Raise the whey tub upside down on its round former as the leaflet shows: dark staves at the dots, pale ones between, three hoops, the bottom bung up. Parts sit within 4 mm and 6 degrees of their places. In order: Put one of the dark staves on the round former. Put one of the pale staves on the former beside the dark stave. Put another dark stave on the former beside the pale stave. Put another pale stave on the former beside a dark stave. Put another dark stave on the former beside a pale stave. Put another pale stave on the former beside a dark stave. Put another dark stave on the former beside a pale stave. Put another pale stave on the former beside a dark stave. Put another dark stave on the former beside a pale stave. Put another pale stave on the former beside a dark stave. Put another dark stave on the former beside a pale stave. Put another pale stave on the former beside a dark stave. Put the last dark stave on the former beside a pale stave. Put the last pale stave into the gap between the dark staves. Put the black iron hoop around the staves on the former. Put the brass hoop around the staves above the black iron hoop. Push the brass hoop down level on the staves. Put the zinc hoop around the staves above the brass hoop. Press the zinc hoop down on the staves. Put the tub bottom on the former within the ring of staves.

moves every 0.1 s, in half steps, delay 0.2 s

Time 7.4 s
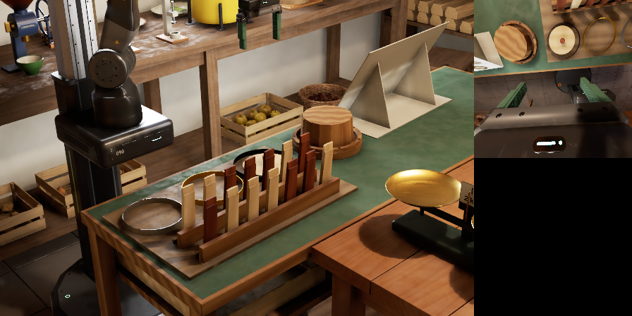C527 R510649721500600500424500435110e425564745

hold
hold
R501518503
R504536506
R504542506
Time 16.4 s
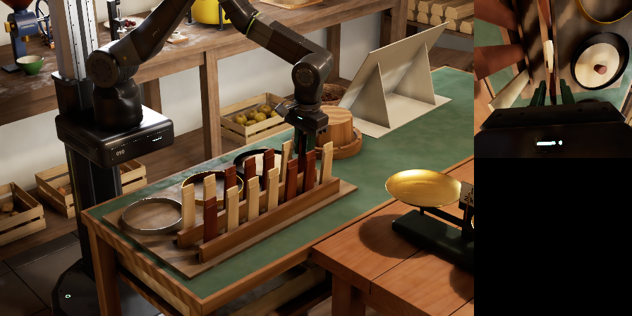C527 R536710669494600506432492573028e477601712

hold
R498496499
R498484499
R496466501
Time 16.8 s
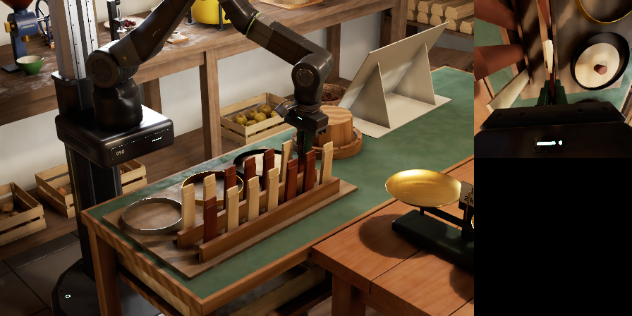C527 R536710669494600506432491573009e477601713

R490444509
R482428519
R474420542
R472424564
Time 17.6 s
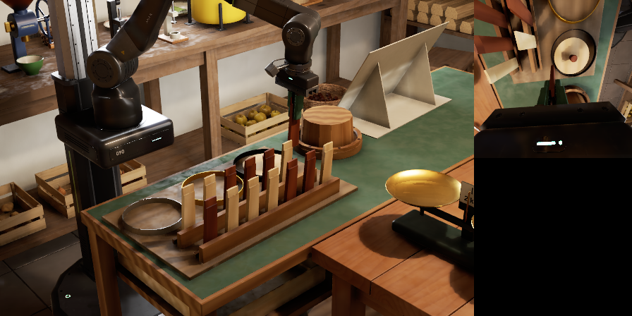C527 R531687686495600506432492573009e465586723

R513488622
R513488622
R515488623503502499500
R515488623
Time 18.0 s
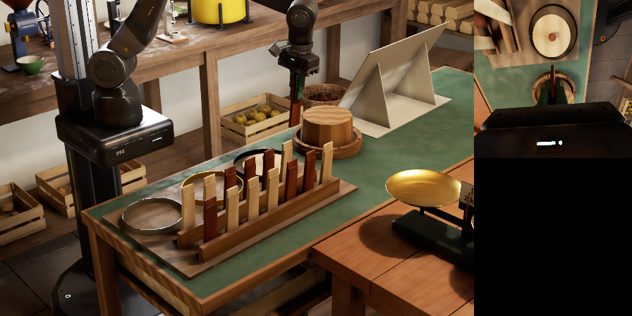C527 R534684715494600505433492574009e461580739

R514490620
R511490615
R512500594
R516512568
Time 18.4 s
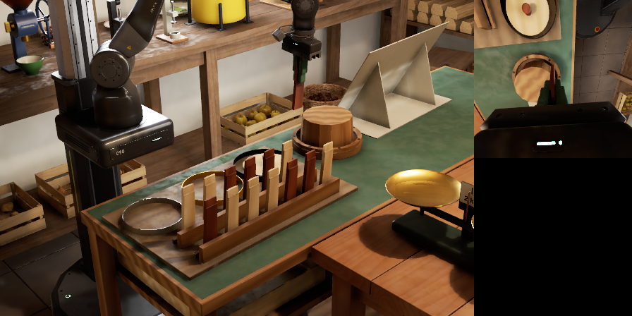C527 R538682741494600506433492574009e460579750

R521534535
R524548509
R519546494
R513532488
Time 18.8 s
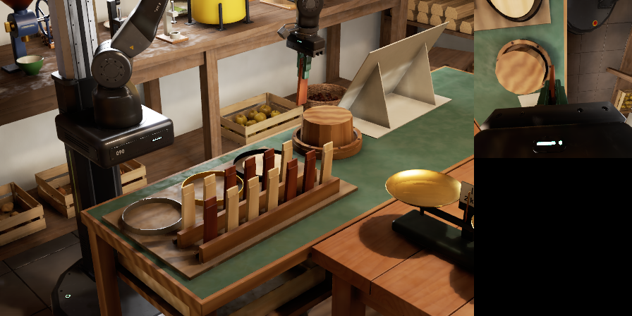C527 R542689751494600506434491574009e466584755

R505514491
R499504496
hold
hold
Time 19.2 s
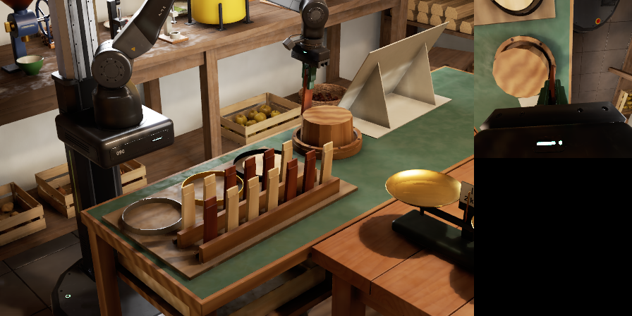C527 R545693749494600506433491574009e469586754

R499516497
R500534494498502499500
R500542494
R499538496
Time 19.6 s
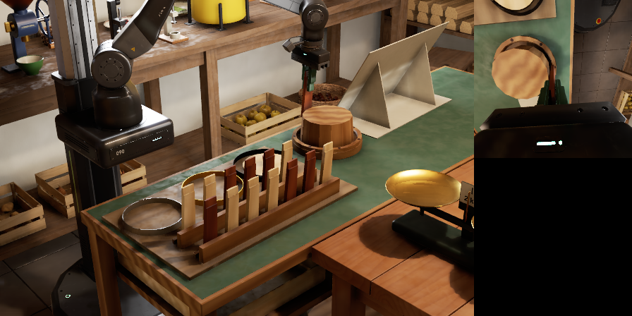C527 R545697749494600506434492575009e471588754

R499532497
R499524497
R498516499
R496508499500500500518
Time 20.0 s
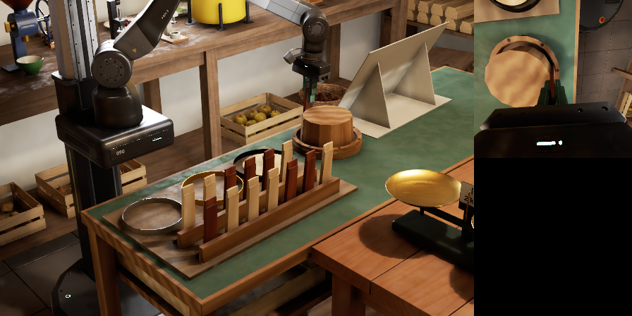C527 R545704748494600506434492575009e474590754

R498502499
hold
hold
hold
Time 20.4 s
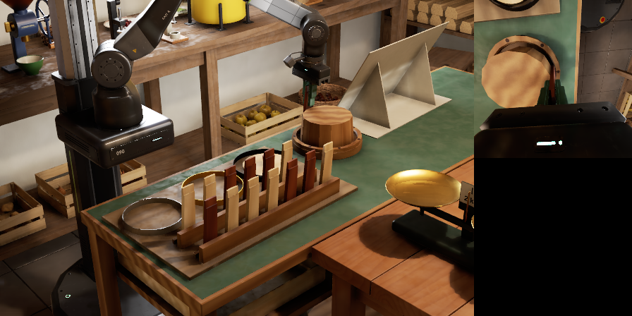C527 R545706748494600506434492575017e475591754

hold
R497496501
R498482499
R499464497
R499438496
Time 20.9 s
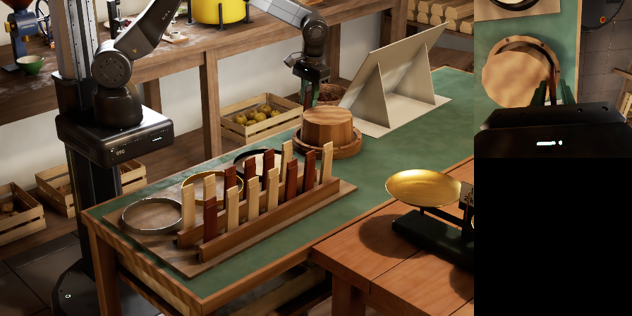C527 R545705748494600506434492575027e474591754

R502422494
R502426484
R502444467
R503470439
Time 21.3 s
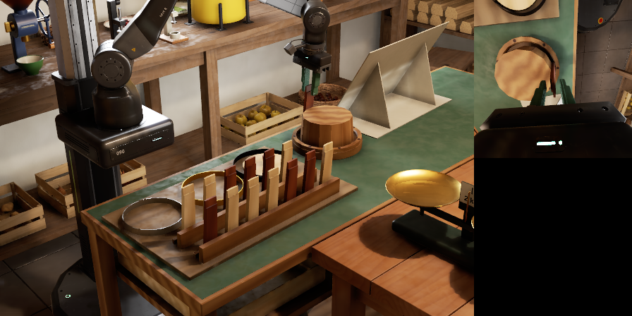C527 R546692747495600506434492575027e469586753

R503490411
R504498391
R504500378500498500500
R503502371
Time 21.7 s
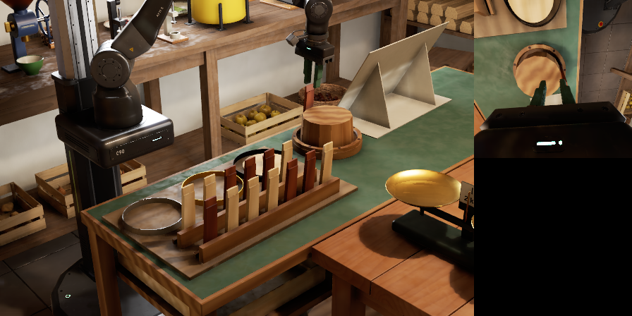C527 R547687732494600506434492575027e470586744

R503502371
R503500371
R503500371
R503500371500498500500
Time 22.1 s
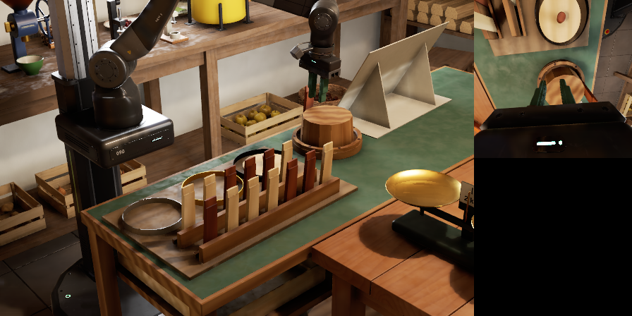C527 R548687704494600506433492574027e474592731

R504500372
R504500374
R502502379
R501502398
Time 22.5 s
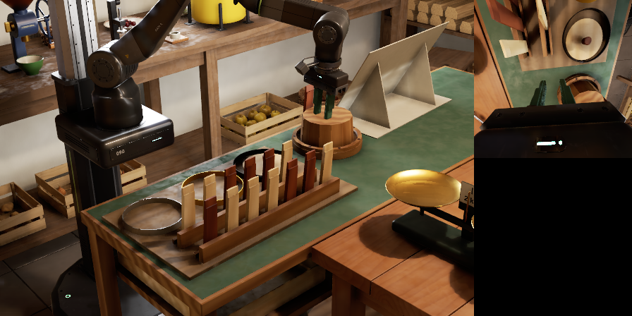C527 R550687676494600506433491573027e478601716

R501502422
R499510451
R498518476
R496512492
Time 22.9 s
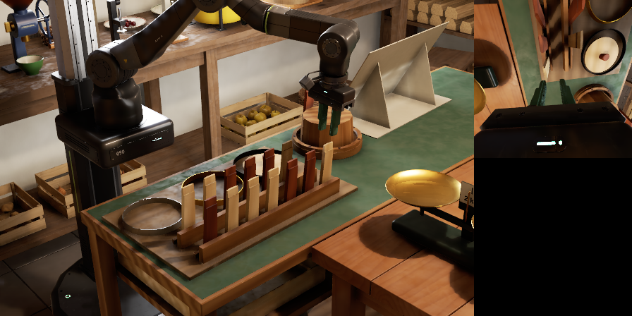C527 R550688656494600506433491573027e482611706

R498504499
hold
hold
R497516501
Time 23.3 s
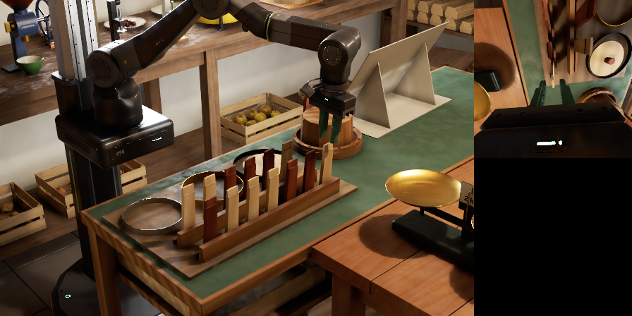C527 R551691654494600506433492574027e482612706

R495536502501498498500
R494562504
R494572504
R494566504
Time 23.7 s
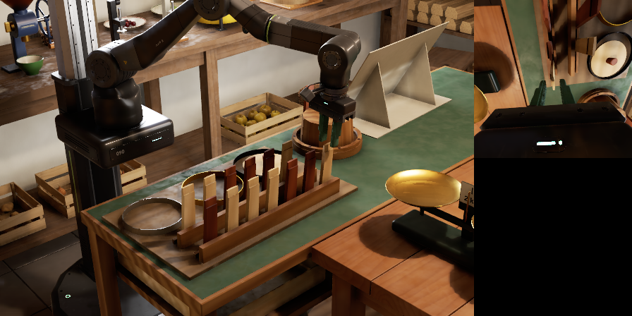C527 R550696654495600506432492573027e483613705

R494548504500500500473
R495522502
R497506501
hold
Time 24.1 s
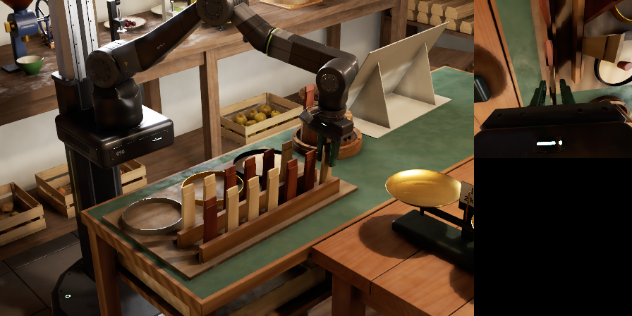C527 R550709655494600506432491573027e485617704

hold
hold
R497496501
R497482501
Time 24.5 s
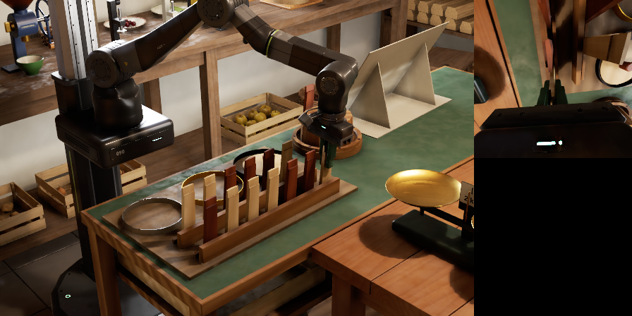C527 R550710655494600506432492573009e485617704

R495464502
R491442507
R483428517
R470424540500498500500
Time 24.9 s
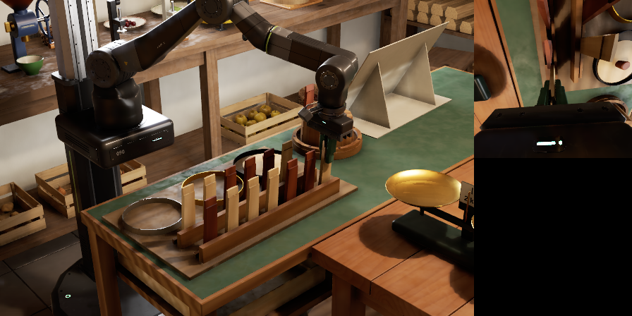C527 R549703656495600506432492573009e483613706

R461428565500494500500
R464448591500488500500
R471472609500482500500
R478490618500480500500
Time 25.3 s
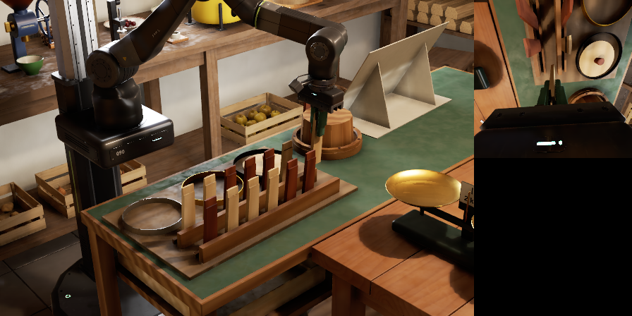C527 R543689669495600506429492570009e474597715

R479498622500480500500
R481502623502480501500
R481502623502480501500
R481502623500480500500
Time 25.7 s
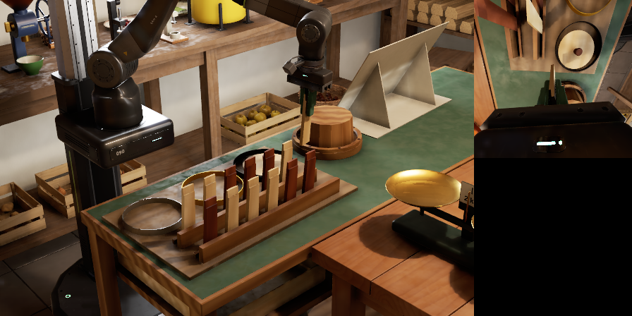C527 R538688695494600504419492558009e468587729

R481502623500480500500
R482502623502480501500
R484502620502480501500
R484502607500486500500
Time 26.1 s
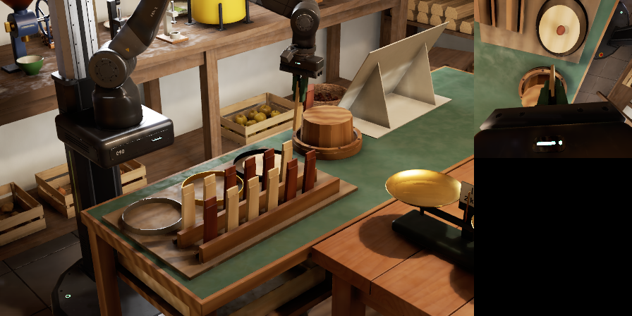C527 R535689721493600503411492545009e464582742

R486504591500492500500
R501508562502496501500
R517510536
R526512510
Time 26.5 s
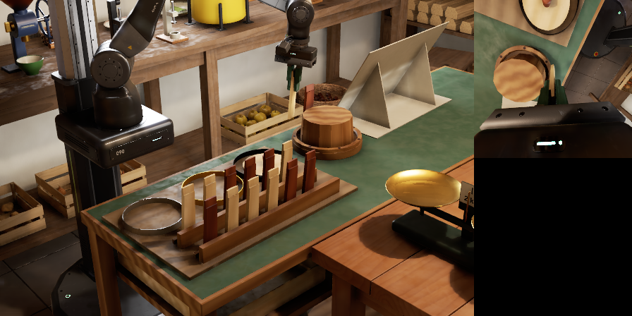C527 R533690740492600502408492538009e461580750

R527512495501500498500
R515508493
R503500497
hold
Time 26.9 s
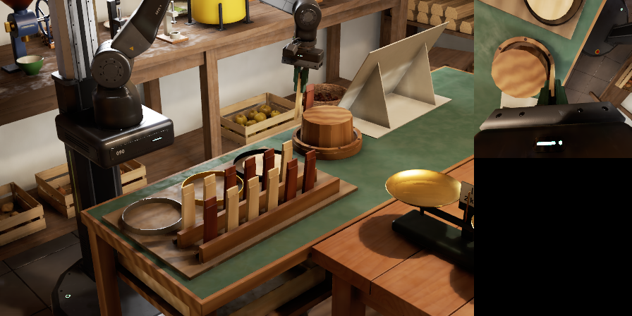C527 R539693742492600503408492538009e466584751

R498498499
R498502499
R503518499
R505534498497500501500
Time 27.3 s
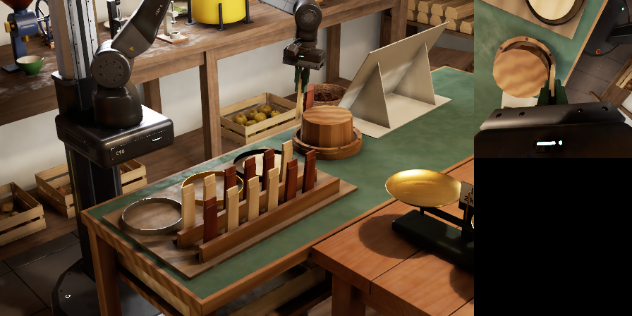C527 R539693742493600503408492538009e466584751

R505540498
R503538497
R499532497
R498524499
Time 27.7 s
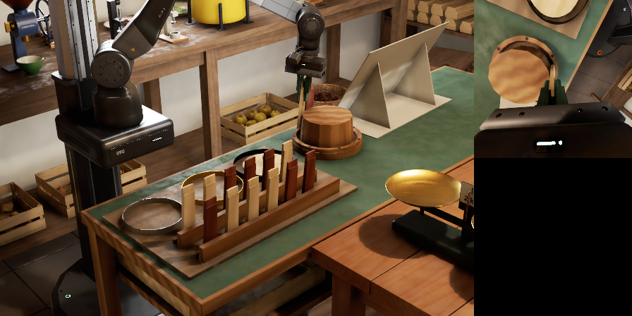C527 R540701741492600502408492538009e470587752

R498516499
R498508499501500498518
R498502499
hold
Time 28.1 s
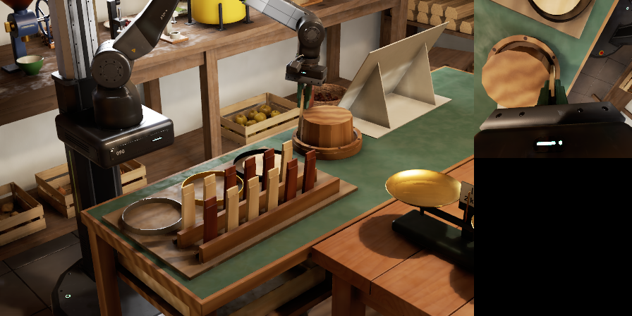C527 R540706741492600502408492538009e473589752

hold
R497496501
R500480500
R500462500
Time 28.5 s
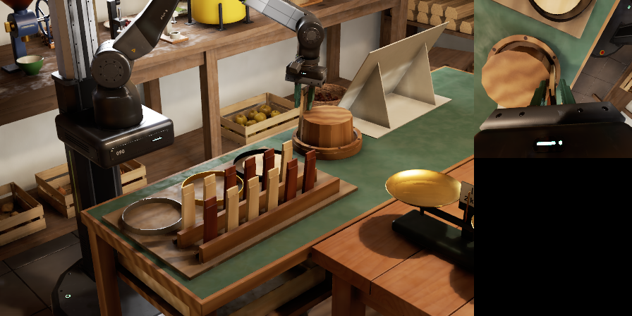C527 R541706741493600502408492538027e473589751

R503436499
R502420494
R502426482
R500448464499502502500
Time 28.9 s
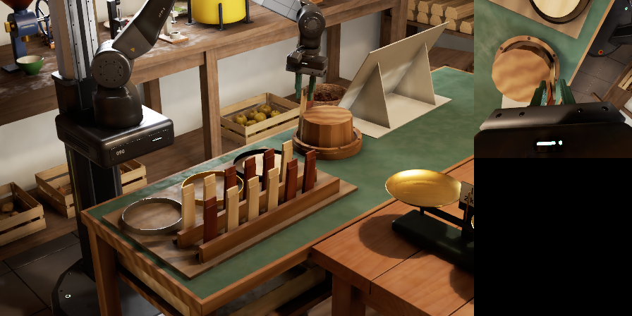C527 R541694740493600502408493538027e468585751

R499472434499506502500
R496490405500510500500
R494500383500514500500
R494502372500518500500
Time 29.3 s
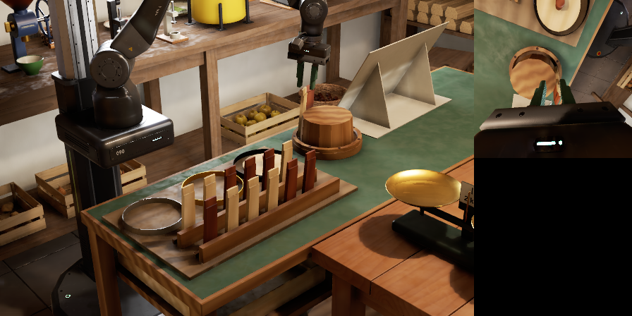C527 R542687727492600503410492542027e467584745

R495502368500520500500
R493500368500520500500
R493500368500520500500
R493500368498520499500
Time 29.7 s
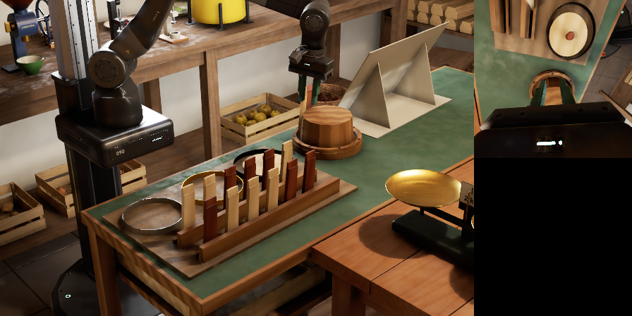C527 R541687699493600504416491554027e469588731

R493500368498520499500
R495500368498520499500
R495500368500520500500
R493502374500516500500
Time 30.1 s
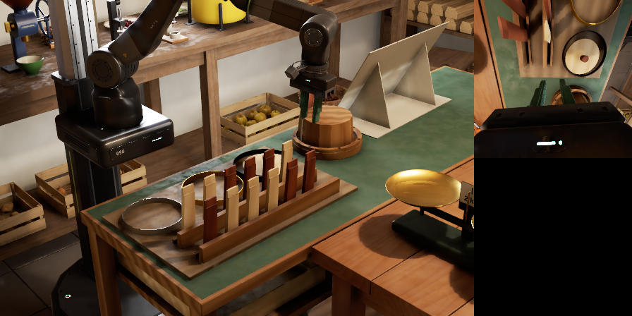C527 R540687670493600505426492566027e473595716

R493502391498512499500
R495502415
R496510447
R494518475
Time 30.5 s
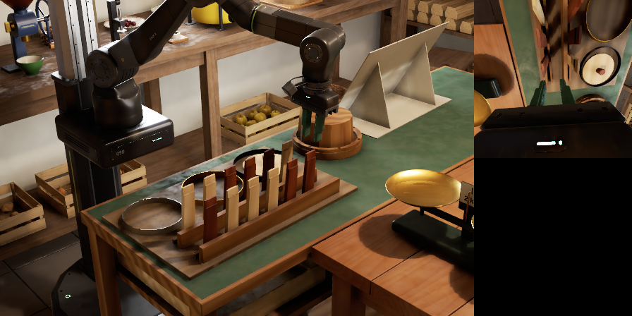C527 R540688646494600506432492573027e476606703

R496512492
hold
hold
R495518502501502498500
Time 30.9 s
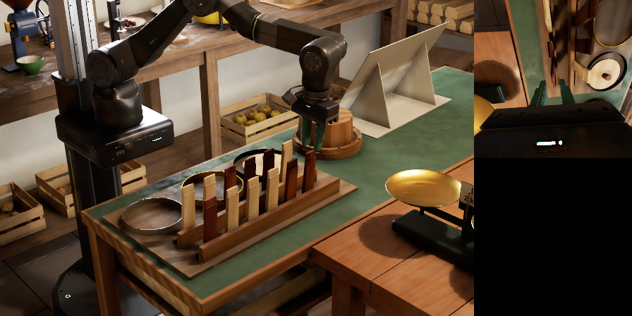C527 R539691643494600505432492573027e476608700

R495538502
R492562504
R492574505
R493566506
R496546505500500500473
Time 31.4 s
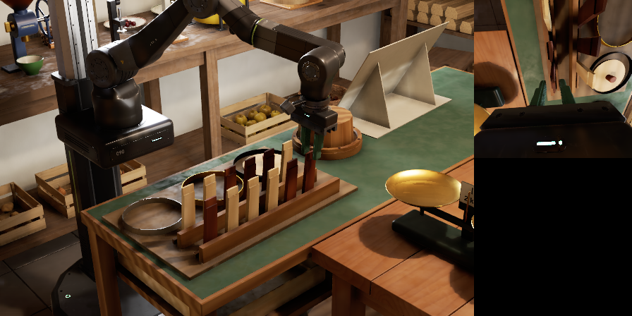C527 R538699643495600506433492573027e477610699

R497524503
hold
hold
hold
